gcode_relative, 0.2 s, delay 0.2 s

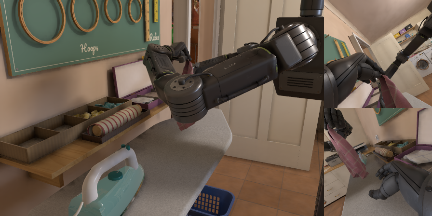R 517 -126 1032, -70 54 -47, 61 79 0, 40, tips 12 13 104, 18 66 105, 3 66 105, -11 66 102, -23 68 92. L 452 28 1218, -14 -78 -61, -12 62 -77, 0, tips 11 -40 104, 22 -39 105, 3 -43 107, -11 -38 102, -23 -40 92. Base. Camera -9 1013 1366, 48 -82 -30, -86 -50 0

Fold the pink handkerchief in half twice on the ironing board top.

T1 G91 G1 X0.0 Y0.0 Z0.0 A0.0 B0.0 C0.0 S40.1
T2 G91 G1 X0.7 Y-0.5 Z0.2 A-5.2 B0.7 C3.9 S0.0
